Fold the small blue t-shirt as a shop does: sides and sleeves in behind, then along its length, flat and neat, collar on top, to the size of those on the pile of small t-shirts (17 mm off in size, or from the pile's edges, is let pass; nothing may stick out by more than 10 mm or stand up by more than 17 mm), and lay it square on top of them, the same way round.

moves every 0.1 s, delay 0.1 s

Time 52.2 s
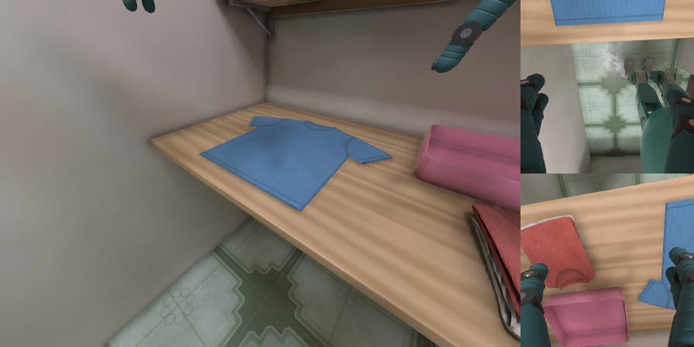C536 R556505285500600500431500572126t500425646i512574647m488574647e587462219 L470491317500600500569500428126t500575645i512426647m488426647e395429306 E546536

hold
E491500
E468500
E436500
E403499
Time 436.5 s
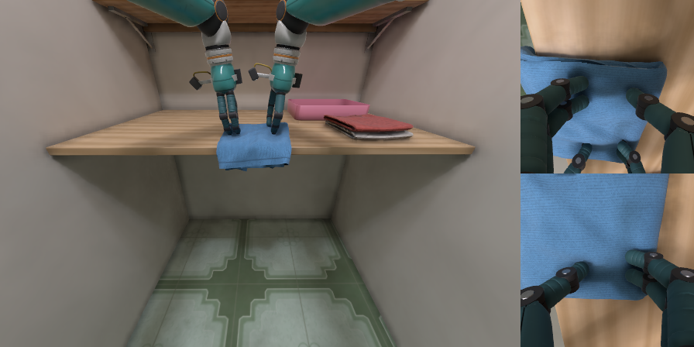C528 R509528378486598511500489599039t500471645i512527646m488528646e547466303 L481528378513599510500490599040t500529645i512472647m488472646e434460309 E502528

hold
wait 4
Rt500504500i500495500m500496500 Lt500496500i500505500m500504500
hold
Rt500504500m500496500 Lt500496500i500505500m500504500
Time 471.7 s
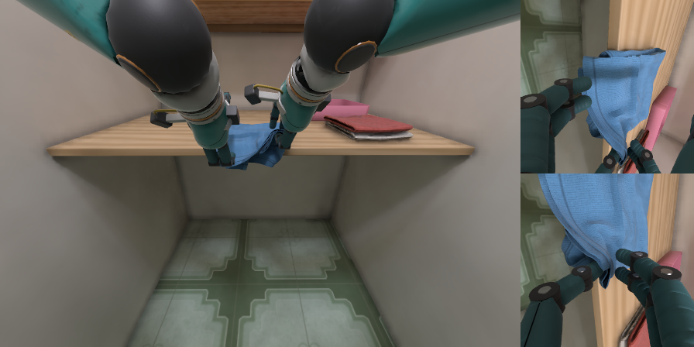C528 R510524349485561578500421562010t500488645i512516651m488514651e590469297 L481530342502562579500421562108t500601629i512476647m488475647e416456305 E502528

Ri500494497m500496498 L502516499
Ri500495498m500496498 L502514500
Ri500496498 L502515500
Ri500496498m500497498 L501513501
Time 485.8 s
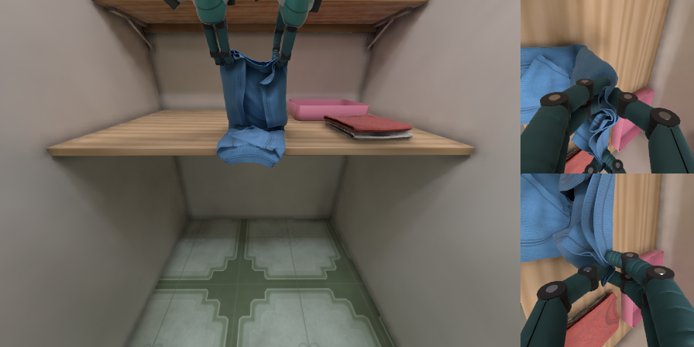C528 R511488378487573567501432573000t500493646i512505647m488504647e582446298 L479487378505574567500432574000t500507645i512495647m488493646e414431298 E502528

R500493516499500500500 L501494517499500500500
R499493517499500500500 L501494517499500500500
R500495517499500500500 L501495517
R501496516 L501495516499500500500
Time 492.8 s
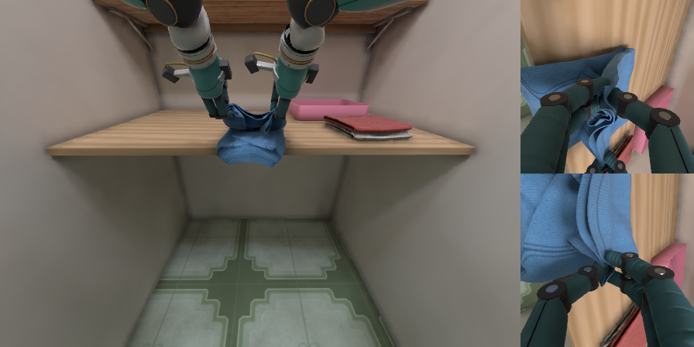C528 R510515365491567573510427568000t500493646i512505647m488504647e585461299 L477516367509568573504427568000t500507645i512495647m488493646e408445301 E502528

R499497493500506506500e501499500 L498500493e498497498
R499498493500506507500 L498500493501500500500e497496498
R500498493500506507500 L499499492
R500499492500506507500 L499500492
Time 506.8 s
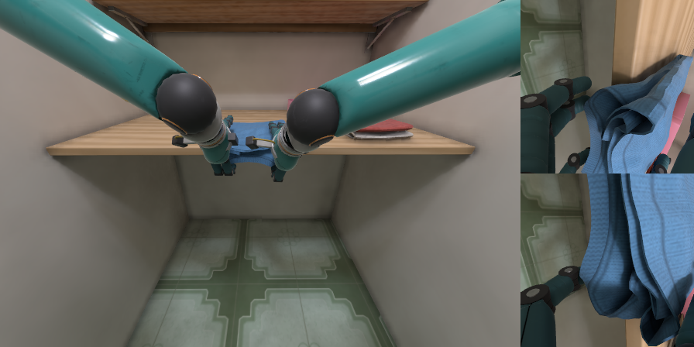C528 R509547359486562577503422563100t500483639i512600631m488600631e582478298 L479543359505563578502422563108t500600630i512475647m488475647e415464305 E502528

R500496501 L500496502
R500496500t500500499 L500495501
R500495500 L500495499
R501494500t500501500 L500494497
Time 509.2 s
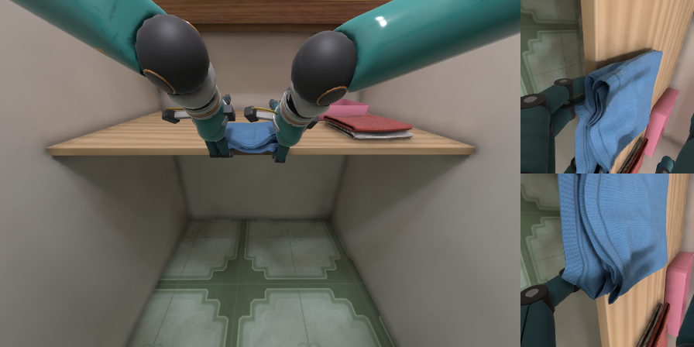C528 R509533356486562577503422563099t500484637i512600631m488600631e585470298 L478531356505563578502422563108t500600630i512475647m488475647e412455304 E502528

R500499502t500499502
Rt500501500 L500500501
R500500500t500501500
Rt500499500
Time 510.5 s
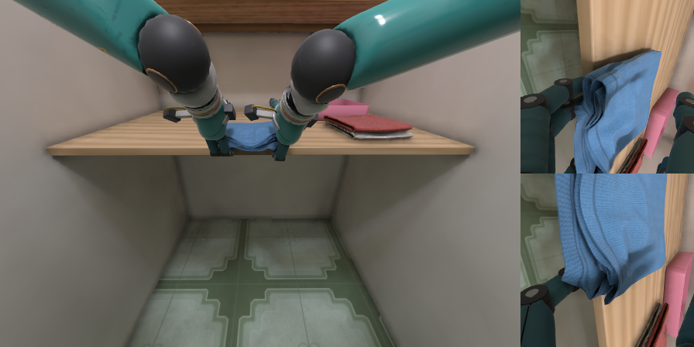C528 R509533357486562577503422563099t500484638i512600631m488600631e585469298 L478531357505563578502422563087t500579644i512475647m488475647e412455304 E502528

Rt500500501 Lt500479506
Rt500500499 Lt500479505
Rt500500499 Lt500478503
Rt500500499 Lt500478502
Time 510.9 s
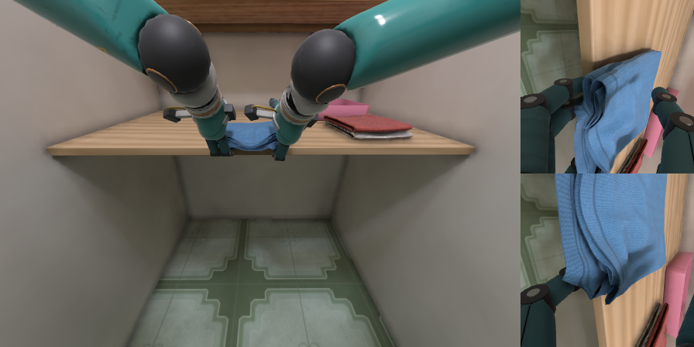C528 R509533357486562577503422563099t500484638i512600631m488600631e585469298 L478531357505563578502422563064t500557652i512475647m488475647e412455304 E502528

Rt500499501 Lt500478500
Lt500478498
Rt500501500 Lt500479497
Rt500501500 Lt500479495
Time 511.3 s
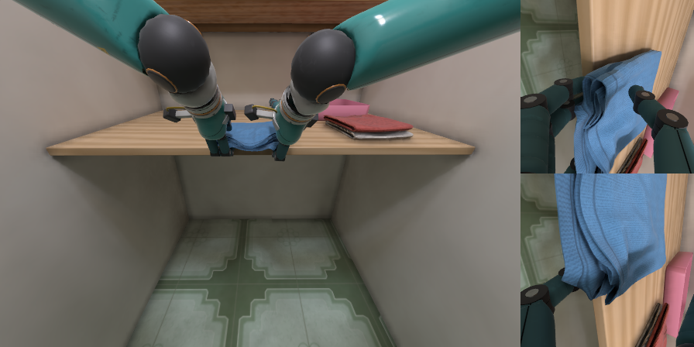C528 R509533357486562577503422563100t500483638i512600631m488600631e585469298 L478531357505563578502422563035t500527652i512475647m488475647e412455304 E502528

Rt500500501i500497502m500495504 Lt500482494
Rt500499501i500490508m500490508 Lt500486494
Rt500500499i500489508m500489508 Lt500490494
Ri500488508m500488508 Lt500491494
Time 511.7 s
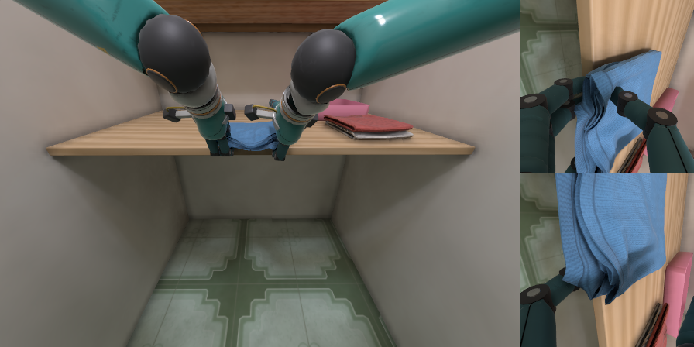C528 R509533357486562577503422563096t500484638i512597634m488596634e585469298 L478531357505563578502422563015t500508647i512475647m488475647e412455304 E502528

Rt500500499i500488507m500488507 Lt500492494
Rt500499501i500488506m500488506
Rt500498502i500488506m500488506 Lt500497497
Rt500498503i500487505m500487505
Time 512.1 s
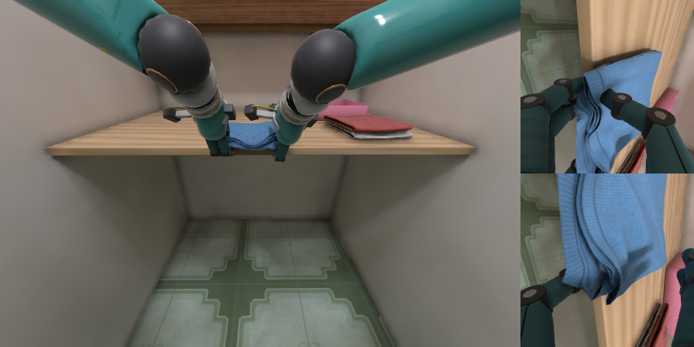C528 R509533357486562577503422563082t500484637i512583643m488582643e585469298 L478531357505563578502422563007t500499641i512475647m488475647e412455304 E502528

Rt500497504i500487505m500487505
Rt500497503i500487504m500487504
Rt500497503i500487504m500487504
Rt500497502i500487503m500487503
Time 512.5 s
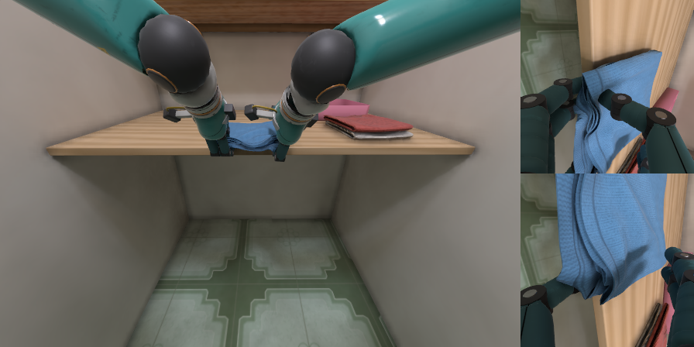C528 R509533357486562577503422563069t500480642i512566650m488565649e585469298 L478531357505563578502422563007t500498640i512475647m488475647e412455304 E502528

Rt500497503i500487503m500487503
Rt500497502i500487502m500487502
Ri500487502m500487502
Rt500498501i500487501m500487501
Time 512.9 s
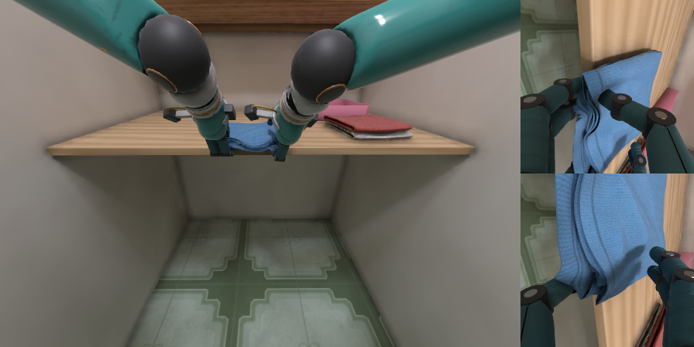C528 R509533357486562577503422563058t500476645i512551653m488550653e585469298 L478531357505563578502422563007t500498640i512475647m488475647e412455304 E502528

Ri500487500m500487500
R500499500i500487500m500487500
Ri500487499m500487499
R500499500i500487499m500487499
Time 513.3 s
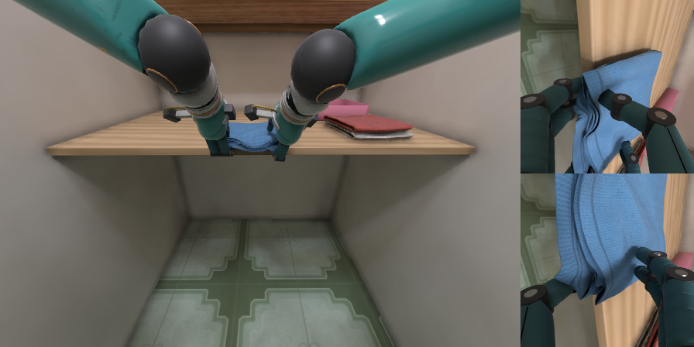C528 R509533357486562577503422563046t500474646i512538653m488537653e585469298 L478531357505563578502422563007t500498640i512475647m488475647e412455304 E502528

R500499500i500487498m500487498
R500498500i500487498m500487498
R500498500i500487497m500487497
R500498501i500487497m500487497
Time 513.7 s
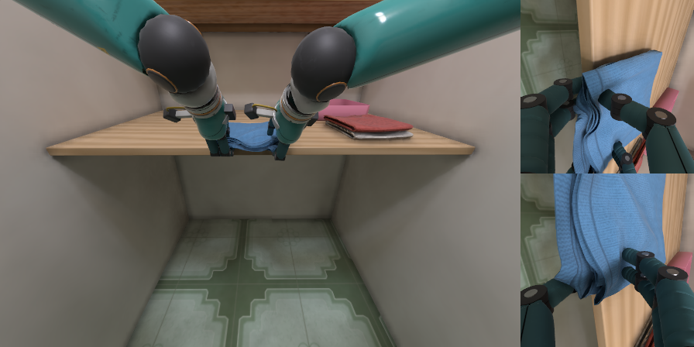C528 R509532357486562577503422563029t500474646i512521651m488520651e585469298 L478531357505563578502422563007t500498640i512475647m488475647e412455304 E502528

Ri500489497m500488497
R500499500i500491497m500491497
R500499500i500494497m500494497
R500499500
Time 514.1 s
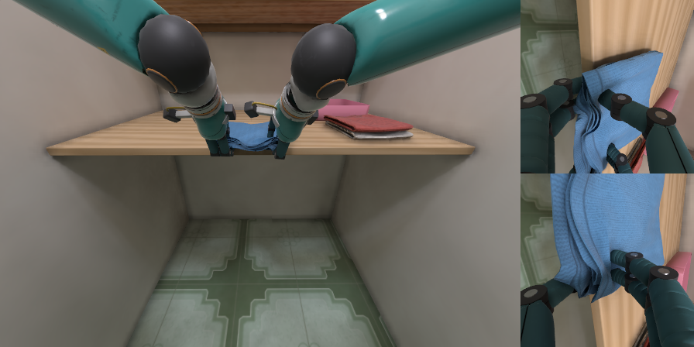C528 R509532357486562577503422563018t500474646i512509649m488509648e585469298 L478531357505563578502422563007t500498640i512475647m488475647e412455304 E502528

Ri500497498m500497498
Ri500497498m500497498
Ri500497497m500497497
Ri500497497m500497497
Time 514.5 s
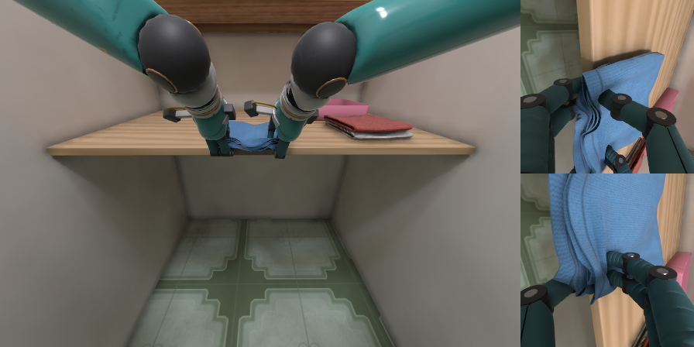C528 R509531357486562577503422563013t500474646i512505645m488504645e585469298 L478531357505563578502422563007t500498640i512475647m488475647e412455304 E502528

Ri500497497m500497497
Ri500497498
Ri500498498
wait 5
Li500505501m500505501
hold
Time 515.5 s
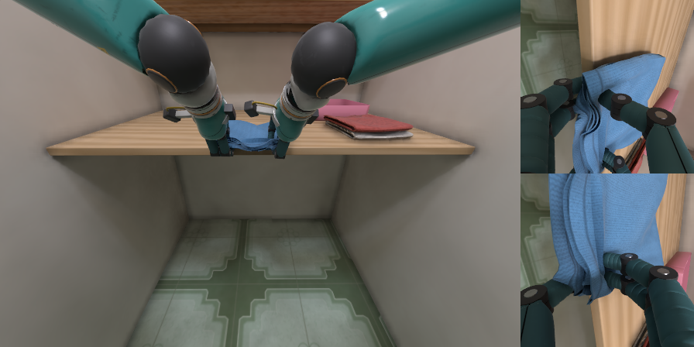C528 R509531357486562577503422563011t500474646i512502642m488502642e585469298 L478531357505563578502422563007t500498640i512475647m488475647e412455304 E502528

Li500506501m500505501
Li500507500m500507500
Li500508499m500508500
Li500509499m500508499
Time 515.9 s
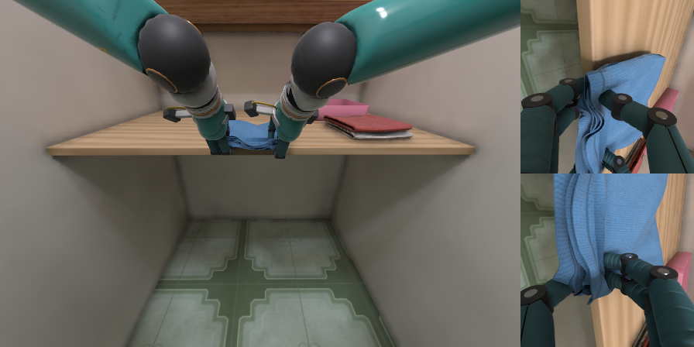C528 R509531357486562577503422563011t500474646i512502642m488502642e585469298 L478531357505563578502422563003t500499640i512479648m488479648e412455304 E502528

Li500509499m500509499
Li500509498m500509498
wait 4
Rt500508501
hold
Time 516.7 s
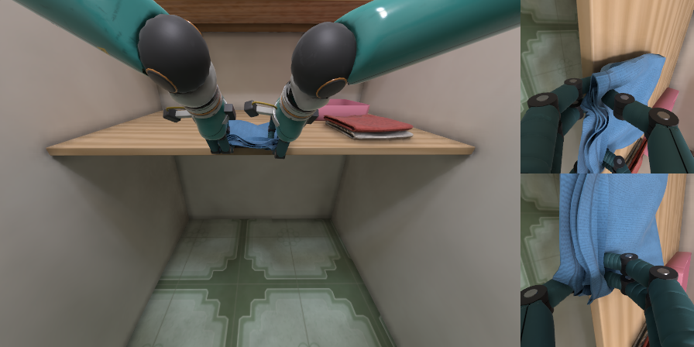C528 R509531357486562577503422563011t500474646i512502642m488502642e585469298 L478531357505563578502422563002t500502641i512483649m488483649e412455304 E502528

Rt500509501
Rt500511499
Rm500498499
hold
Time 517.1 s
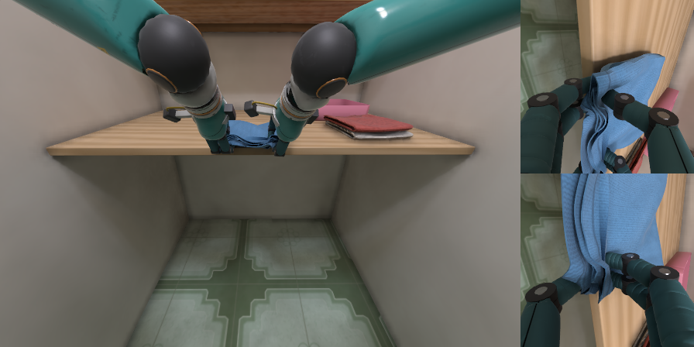C528 R509531357486562577503422563005t500482647i512504643m488504643e585469298 L478531357505563578502422563002t500502641i512483649m488483649e412455304 E502528

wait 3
Rt500511496i500503502m500502502 Lt500503502i500510496m500510496
Rt500518492i500499500m500498499 L499499501t500497499i500515494m500515494
R500499500t500523489i500493498m500493497 Lt500492496i500518492m500518492
Rm500491496 L500498500
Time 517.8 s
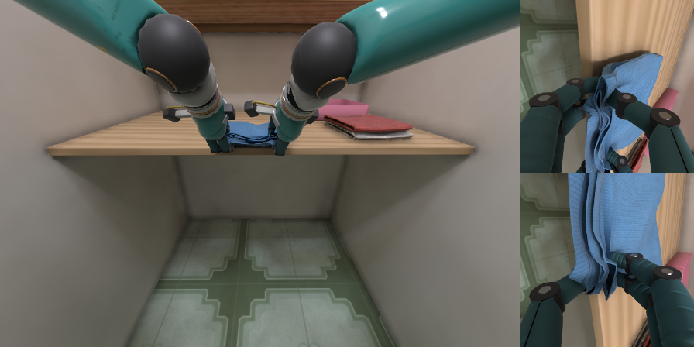C528 R509531357486562577503422563003t500487646i512508645m488507644e585469298 L478530357505563578502422563001t500505643i512487647m488487647e412455304 E502528

R500499500 Lt500489495
R501499500t500519491 L500498500m500515494
R501498500 L499499500
R500498499 L499499500
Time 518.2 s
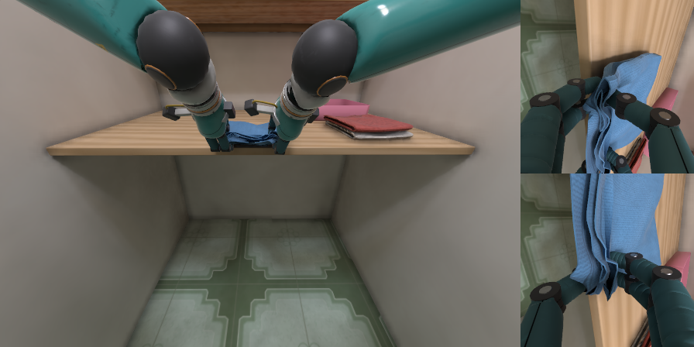C528 R509531357486562577503422563003t500487646i512507645m488507644e586468298 L478530357505563578502422563000t500505643i512487647m488487647e412455304 E502528

hold
hold
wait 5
R501496500e501493500 L500497500499500500500
R502493500499499500500 L500494500
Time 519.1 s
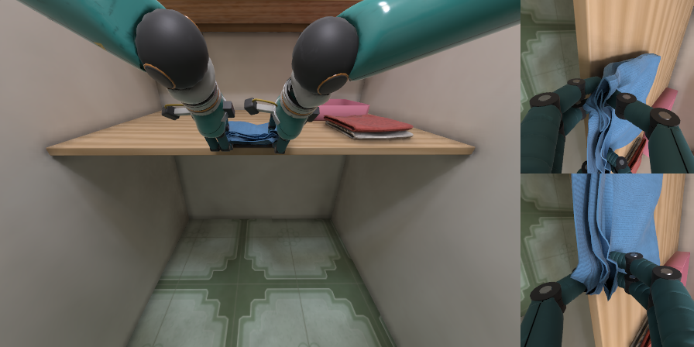C528 R509530357486562577503422563003t500487646i512507645m488507644e586467298 L478530357505563577502422563000t500505643i512487647m488487647e411454303 E502528

R502490499 L500491499499500500500
R501489499498499500500 L500490499498499500500
R501487500 L500488500498499500500
R501487500498500500500 L499488500498499500500
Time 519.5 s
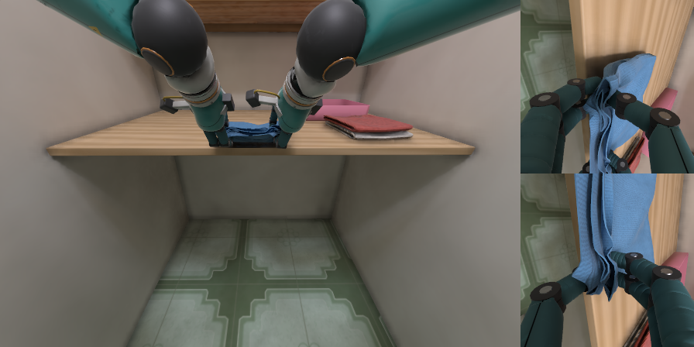C528 R509527356485563576502423564003t500487646i512507645m488507644e587464298 L478526357505564576502423564000t500505643i512487647m488487647e411452303 E502528

R500486499497500500500 L500486500498499500500e500487498
R500485499497499500500 L500485500498500500500e502486498
R500485500497499500500e502486499 L500486501497500500500
R500485500497500500500e500485499 L499486502496500500500
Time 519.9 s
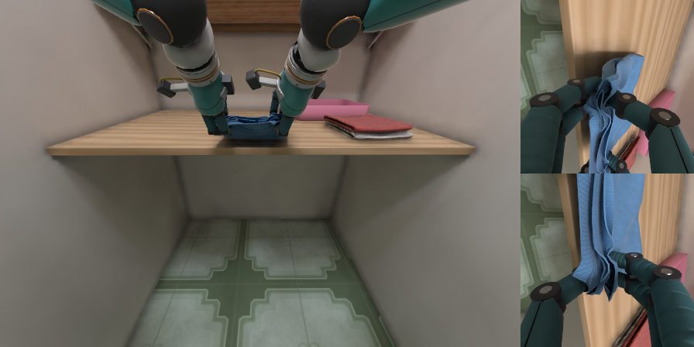C528 R509520356484566574502425567003t500487646i512507645m488507644e588460298 L478520356505566575501425567000t500505643i512487647m488487647e410447302 E502528

R500484502497500500500 L499483503497500500500
R501488502496500500500 L500487501496500501500
R501486503496500500500 L500486502496499501500
R501486503496500500500 L500486503496499500500
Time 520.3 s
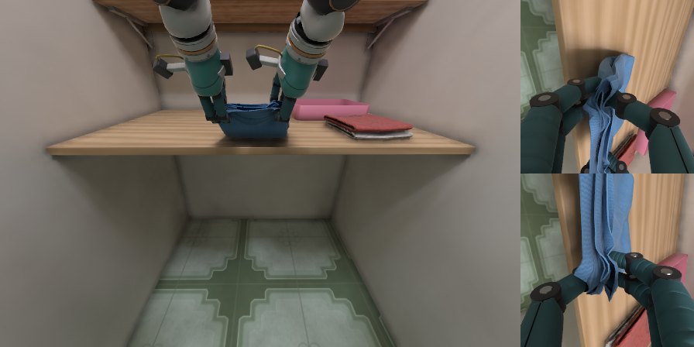C528 R509513357484570570502429571003t500487646i512508645m488507644e589453297 L478513357504571570502430571000t500505643i512487647m488487647e410440300 E502528

R501486504497500500500 L500487504497500500500
R500487505497500500500 L500487505497500500500
R500489505497500500500 L500488505497500500500
R499489505497500500500 L500489504497500500500
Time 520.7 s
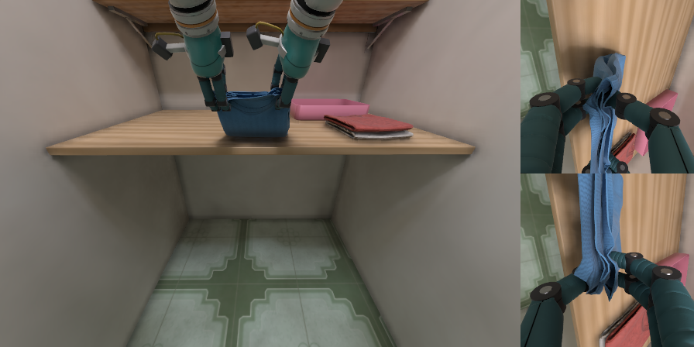C528 R510508358484573567502432574003t500487646i512508645m488507644e588450297 L478508359504574567501433574000t500504643i512487647m488487647e410438299 E502528

R499490504 L500491504498500500500
R499492503498500500500e496492500 L500492504498500500500
hold
hold
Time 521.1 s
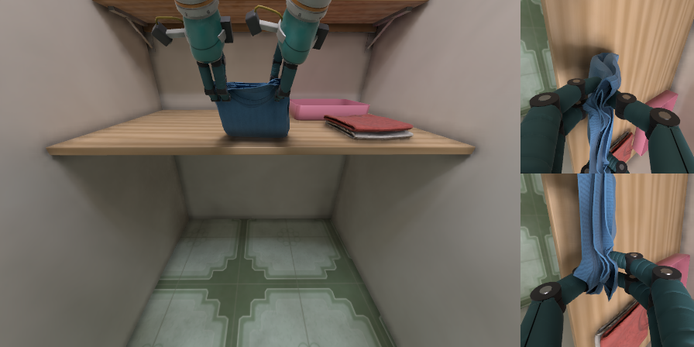C528 R509504360484575564502435576003t500487646i512507645m488507644e587447297 L478504360504577564501436577000t500504643i512487647m488487647e410436299 E502528

hold
hold
hold
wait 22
R500496502499500500500 L500496502499500500500
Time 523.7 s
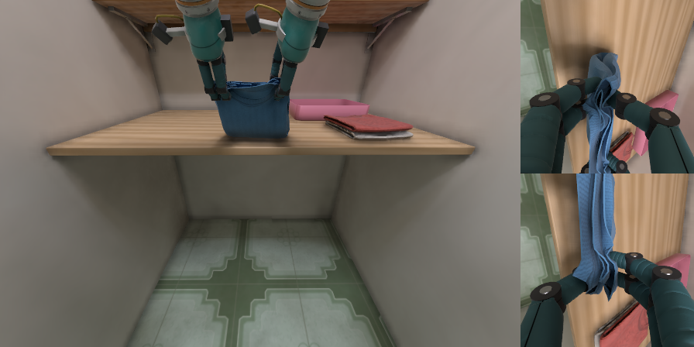C528 R509504360484575564502435576003t500487646i512507645m488507644e587447297 L478504360504577564501436577000t500504643i512487647m488487647e410436299 E502528

R500493504497500500500 L500492504497500500500
R501490505496500500500 L500490506497500500500
R501489505496500500500 L500490507496500500500
R501488506496500500500 L500488507496500500500
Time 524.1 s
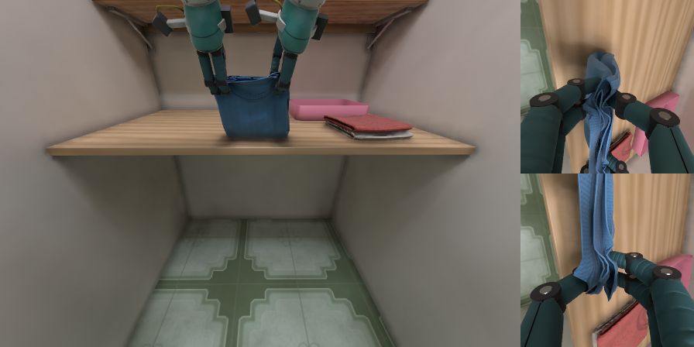C528 R509501362484578561502439579003t500487646i512507645m488507644e587445296 L478501362504579561501439579000t500504643i512487647m488487647e410435298 E502528

R501487506496500500500 L500486506496500500500e505492499
R501486506495500500500 L500486505495500500500e506491499
R501485505495500500500 L500485505495500500500
R500485505495500500500 L500484505495500500500
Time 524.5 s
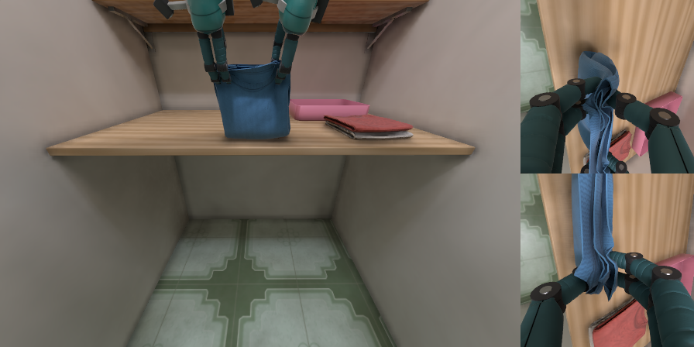C528 R510495364484582555502444583003t500488646i512507645m488507644e585443296 L478495365504583555501445583000t500504643i512487647m488487647e412432298 E502528

R499485504494500500500 L500484504494500500500
R499484503494500500500 L500484503494500501500
R500483501495500500500 L500484502495500500500
R500483501495500500500 L501483501495500500500
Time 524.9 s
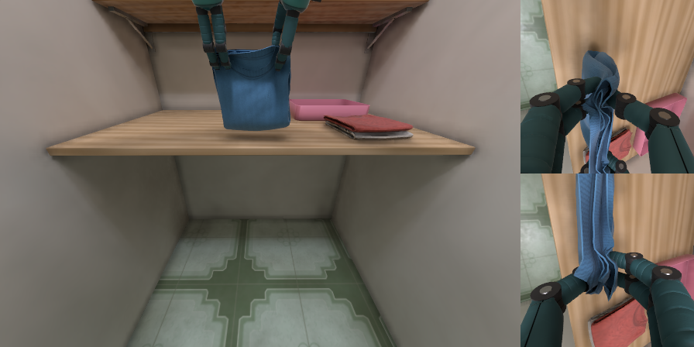C528 R510489366484586548502451587003t500488646i512507645m488507644e582440297 L478488366503588548502452588000t500504643i512487647m488487647e414430298 E502528

R501484500495500500500 L501483500495500500500
R502484500495500500500e495490499 L502484500495500500500
R503483500496500500500 L502484500496500500500
R503484499496500500500 L502484499496500501500
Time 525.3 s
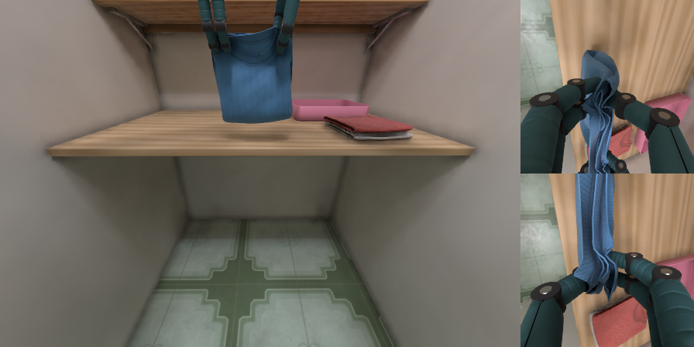C528 R510482366483589542502458591003t500488646i512507645m488507644e579438297 L479481366504591542501458591000t500504643i512487647m488487647e416428298 E502528

R504488498495500500500 L502486498496500501500
R504486498496500500500 L502485497496500500500
R503486497496500500500 L501487495496500500500
R502487497496500500500 L501489496496500500500
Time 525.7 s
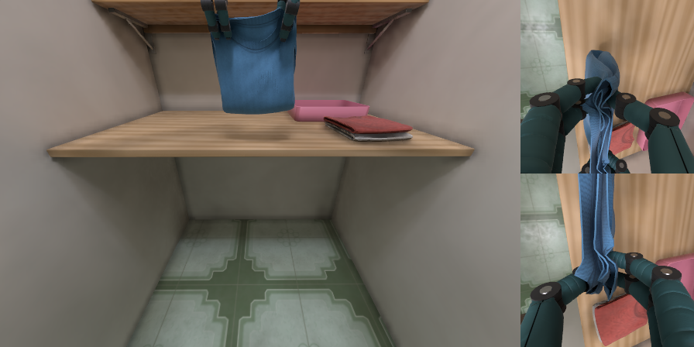C528 R515477363483592535501464593003t500488646i512507645m488507644e582436296 L483476363503594535501465594000t500504642i512487647m488487647e424427295 E502528

R502489496497500500500 L502490497497500500500
R503491497497500500500 L502491498497500500500
R503491497 L502492498
R501494498499500500500 L501495499499500500500
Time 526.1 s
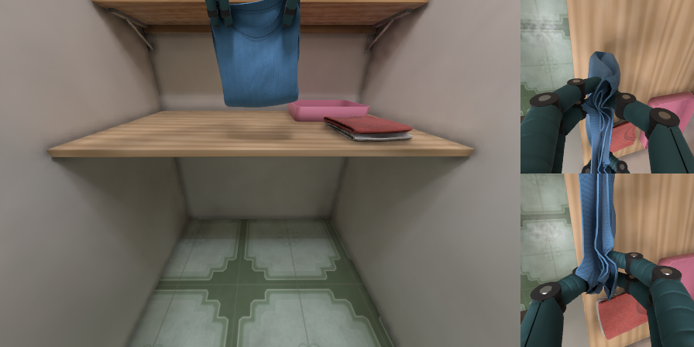C528 R516473362483593531501468595003t500488646i512507645m488507644e581435295 L484473362503595531500468595000t500504642i512487647m488487647e426426295 E502528

hold
hold
hold
hold
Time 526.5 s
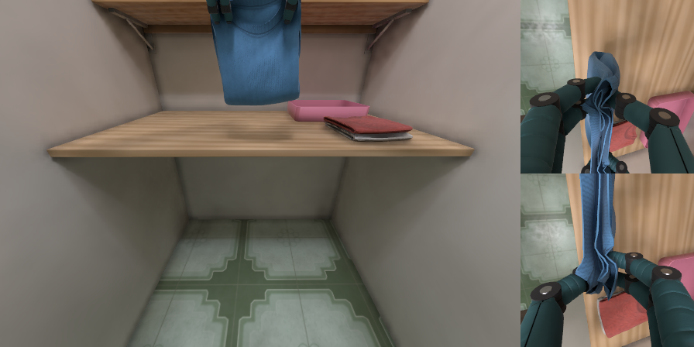C528 R516472361483593531501469595003t500488646i512507645m488507644e581434295 L484472361503595531501469595000t500504642i512487647m488487647e426425295 E502528

hold
hold
hold
hold
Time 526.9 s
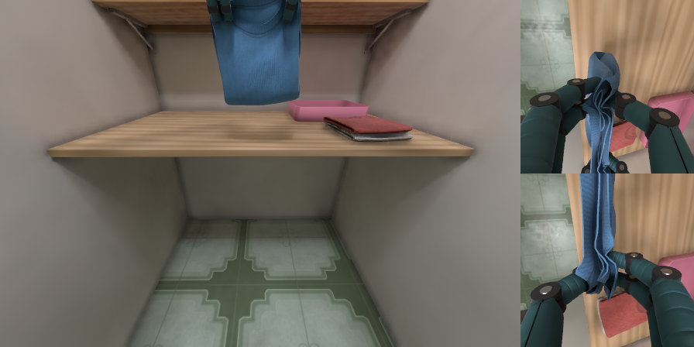C528 R516472361483593531501469595003t500488646i512507645m488507644e581434295 L484472361503595531501469595000t500504642i512487647m488487647e426425295 E502528

hold
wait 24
R505500500 L504500500
R509500500 L509500499499499501500
R512501500499499500500 L513500499
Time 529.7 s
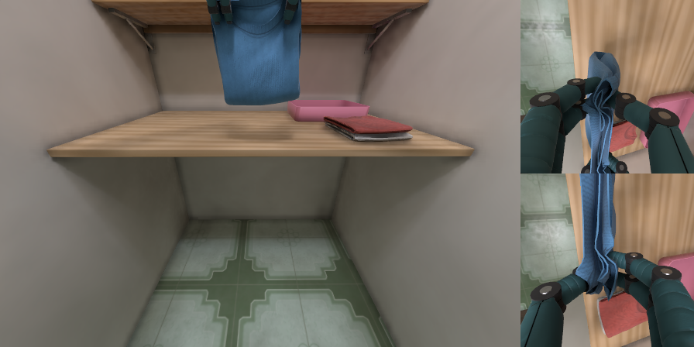C528 R517472361483593531501469595003t500488646i512507645m488507644e581434295 L485472361503595531500469595000t500504642i512487647m488487647e427425295 E502528

R513501501 L514500500499499500500
R515501501499499500500 L515500500
R516502500 L517500500500499500500
R517502501499499500500 L517500500500498500500
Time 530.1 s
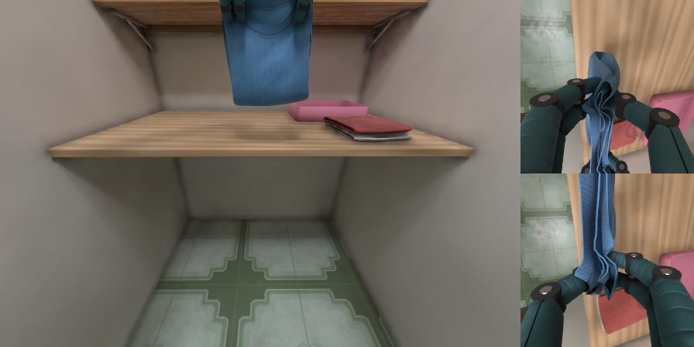C528 R522472362482594530500470595003t500488646i512507645m488507644e585435294 L491472361503595530499470595000t500504642i512487647m488487647e433425296 E502528

R518501502499498500500 L517500500
R519502502e511498495 L518500500499499500500
R519502502500499500500e512498494 L519499501
R519501501499499500500e511501495 L519500500500499500500
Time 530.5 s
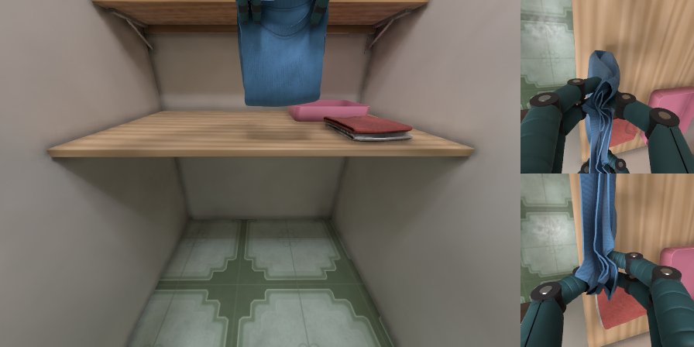C528 R530473362482594529498471596003t500488646i512507645m488507644e590435293 L499472361502596529497471596000t500504642i512487647m488487647e440426297 E502528

R518501501499498500500e510504497 L519499500500498500500
R518502501e511504496 L518501500
R518501502 L517501500499499500500
R516500502499499499500 L515499500
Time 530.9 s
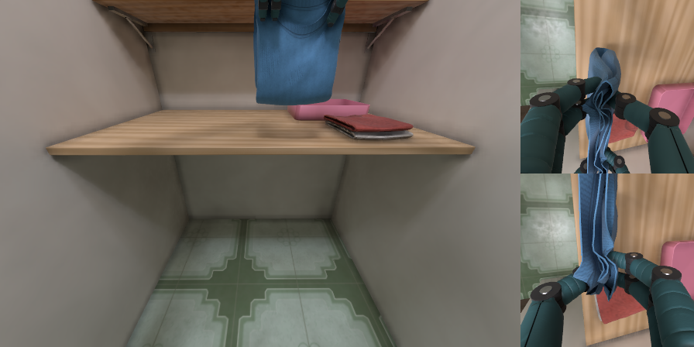C528 R535472364482594528497471596003t500488646i512507645m488507644e591434291 L504470363502596529497472596000t500504642i512487647m488487647e445425300 E502528

R514501501 L513498500500499500500
R512501500500499500500 L511499500500499500500
R510501499500499500500 L510500500
R506501500
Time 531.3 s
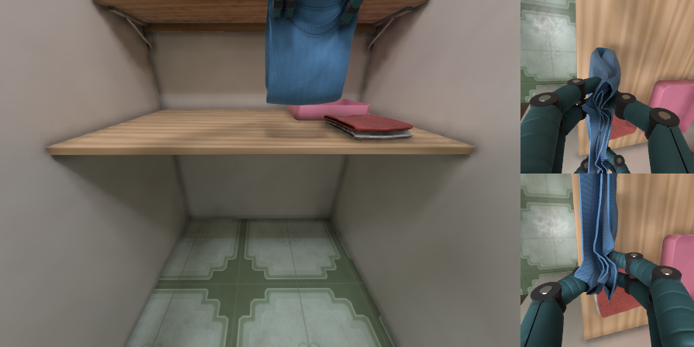C528 R541472364482594527496472596003t500488646i512507645m488507644e594435290 L510469363501596528495472596000t500504642i512487647m488487647e452426300 E502528

L501500500
R500500500
hold
hold
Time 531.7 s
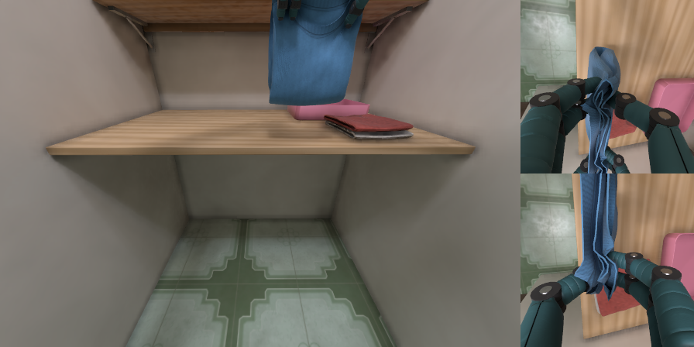C528 R542472364482595527495472596003t500488646i512507645m488507644e595435290 L511469363501596528495472596000t500504642i512487647m488487647e454426300 E502528

hold
hold
hold
hold
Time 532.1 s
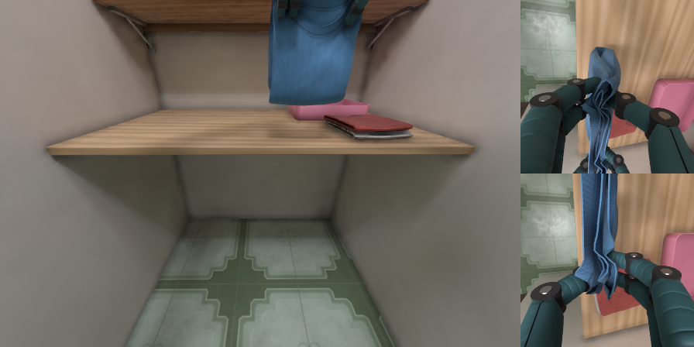C528 R542472364482595527495472596003t500488646i512507645m488507644e595435290 L511469363501596528495472596000t500504642i512487647m488487647e454426300 E502528

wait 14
R500500499 B501500499
L499500499500499500500 B502501499
R500500499 L499500498 B502502498
R498500499500499500500 L498500498 B502502498
R498500497 L498499497 B503502497
